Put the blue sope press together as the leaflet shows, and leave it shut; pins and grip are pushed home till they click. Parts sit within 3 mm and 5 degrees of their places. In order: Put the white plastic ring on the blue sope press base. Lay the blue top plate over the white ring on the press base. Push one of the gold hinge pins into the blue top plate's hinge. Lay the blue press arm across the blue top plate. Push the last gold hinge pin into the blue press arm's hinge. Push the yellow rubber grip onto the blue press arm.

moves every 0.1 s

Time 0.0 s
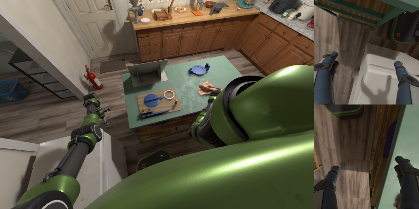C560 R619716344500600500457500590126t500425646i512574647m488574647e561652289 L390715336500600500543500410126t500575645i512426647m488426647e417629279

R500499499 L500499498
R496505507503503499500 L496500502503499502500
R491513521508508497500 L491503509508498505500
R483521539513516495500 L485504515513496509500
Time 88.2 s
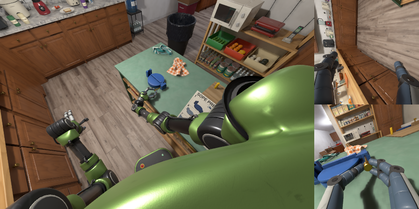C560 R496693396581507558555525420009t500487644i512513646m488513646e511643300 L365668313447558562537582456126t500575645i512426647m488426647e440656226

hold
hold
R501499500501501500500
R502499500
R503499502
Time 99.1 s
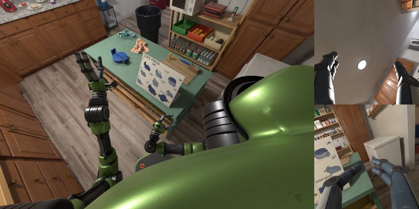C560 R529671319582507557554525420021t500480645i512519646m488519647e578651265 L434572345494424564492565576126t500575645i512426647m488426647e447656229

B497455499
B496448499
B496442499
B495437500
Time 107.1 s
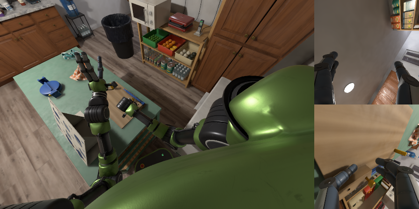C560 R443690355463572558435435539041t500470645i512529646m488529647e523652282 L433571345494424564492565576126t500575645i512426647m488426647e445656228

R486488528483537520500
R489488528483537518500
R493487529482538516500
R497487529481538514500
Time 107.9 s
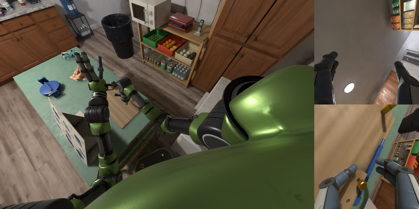C560 R439683373485586549509452587042t500470645i512529646m488529647e511643301 L433571345494424564492565576126t500575645i512426647m488426647e445656228

R516495527476537501500
R518496525475535498500
R518496521473533495500
R518497516473530493500
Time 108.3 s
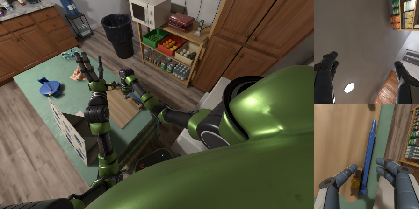C560 R445683380501596528543475587042t500470645i512529646m488529647e507634314 L433571345494424564492565576126t500575645i512426647m488426647e445656228

R515497511474525493500
R513499506477520493500
R508505502484513495500
R505511499490508497500
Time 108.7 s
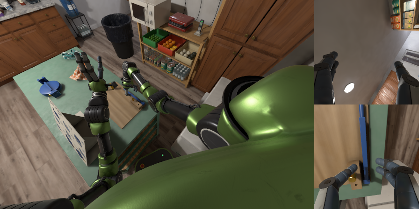C560 R449683383512599501562492578042t500470645i512529646m488529647e504623325 L433571345494424564492565576126t500575645i512426647m488426647e445656228

R503511498
R502507499
R501503499500500500500
hold
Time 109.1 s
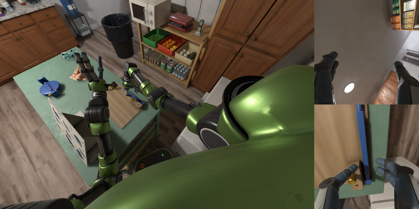C560 R450686382513599496564494576042t500470645i512529646m488529647e503621327 L433571345494424564492565576126t500575645i512426647m488426647e445656228

hold
hold
R501506499
R501514499
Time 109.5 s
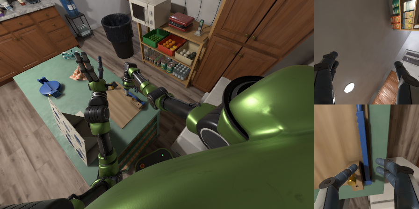C560 R449687383513599497564494576042t500470645i512529646m488529647e503621327 L433571345494424564492565576126t500575645i512426647m488426647e445656228

R501520499
R501523499
R500522499
R501520499
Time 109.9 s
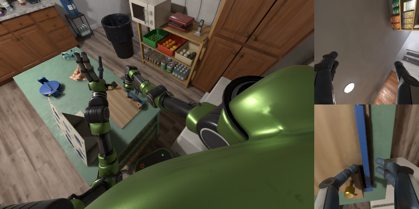C560 R449694383513599497564494576042t500470645i512529646m488529647e502619329 L433571345494424564492565576126t500575645i512426647m488426647e445656228

R501516499
R501512498
R501508498
hold
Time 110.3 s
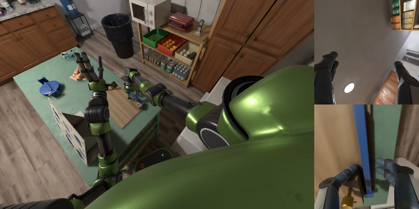C560 R449698383513599497564494576041t500470645i512529646m488529647e501616330 L433571345494424564492565576126t500575645i512426647m488426647e445656228

hold
hold
hold
Rt500504500i500496500m500495499
Rm500494499
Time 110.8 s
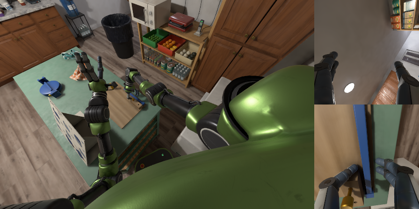C560 R449698383513599497564494576041t500470645i512529646m488529647e501616331 L433571345494424564492565576126t500575645i512426647m488426647e445656228

Rt500504500i500495500
Rt500504500i500496500m500496500
Rt500504500i500496500m500496500
Rt500504500i500496500m500496500
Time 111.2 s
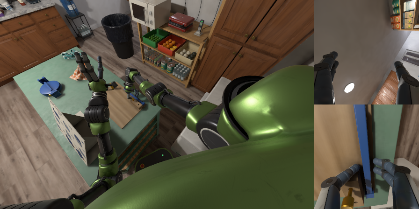C560 R449698383513599497564494576030t500475645i512523646m488522646e501615331 L433571345494424564492565576126t500575645i512426647m488426647e445656228

Rt500504500i500496500m500496500
Rt500504500i500496500m500496500
Rt500504500i500496500m500496500
Rt500504500i500496500m500496500
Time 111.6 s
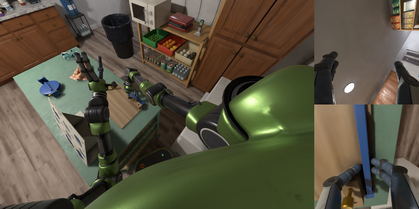C560 R449698383513599497564494576022t500479645i512518646m488517646e501616331 L433571345494424564492565576126t500575645i512426647m488426647e445656228

Rt500504500i500496500m500496500
Rt500504500i500496500m500496500
Rt500504500i500496500m500496500
Rt500504500i500495500m500501500
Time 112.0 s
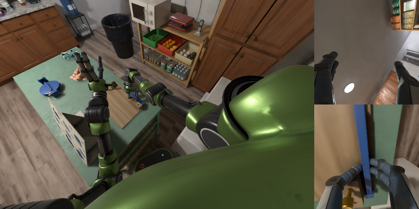C560 R449698383513599497564494576014t500483645i512514647m488514647e501616330 L433571345494424564492565576126t500575645i512426647m488426647e445656228

Rt500500501i500499500m500499500
Rt500510496i500492497m500491497
Rt500521489i500483492m500482492
Rt500528484i500477488m500477489
Rt500526485i500478489
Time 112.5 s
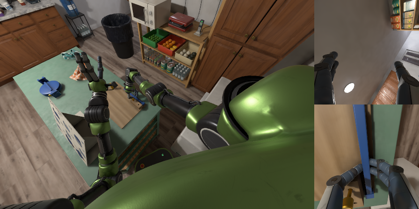C560 R449698383513599497564494576009t500485644i512512646m488512646e501616330 L433571345494424564492565576126t500575645i512426647m488426647e445656228

Ri500478489
Rt500526486
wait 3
R502498498
hold
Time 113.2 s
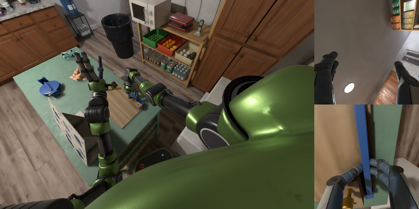C560 R449698383513599497564494576009t500486644i512512646m488512646e501616330 L433571345494424564492565576126t500575645i512426647m488426647e445656228

hold
hold
hold
R501487499
R502476499500499500500
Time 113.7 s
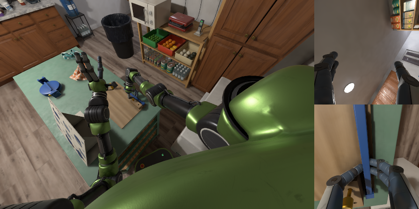C560 R450698382513599497564494576009t500486644i512512646m488512646e502617330 L433571345494424564492565576126t500575645i512426647m488426647e445656228

R502471502501494500500
R503474504502488500500
R504482509504480501500
R507491514506473501500
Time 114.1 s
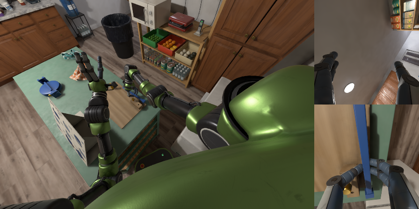C560 R450691383513599499559493581009t500486644i512512646m488512646e502618329 L433571345494424564492565576126t500575645i512426647m488426647e445656228

R510498518507468501500
R514503521508465501500
R517505523508464502500
R519506524509463502500
